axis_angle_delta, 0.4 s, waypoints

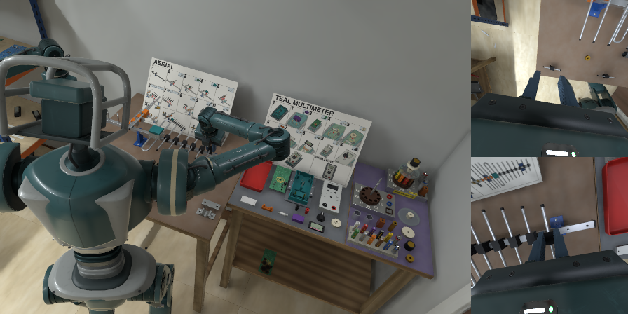R 444 -327 108, 24 -10 -97, -38 -92 0, 17. L 459 198 281, 0 0 -100, -45 -89 0, 36. Base. Camera -536 -269 1056, 70 -12 -71, -5 -99 11

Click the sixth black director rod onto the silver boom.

right position: 0.2 0.1 -1.1; rotation: -0.62 -0.79 0.00 1.0; gripper: 0.8
left position: 0.0 0.0 0.0
base: 0.0 0.0 0.0
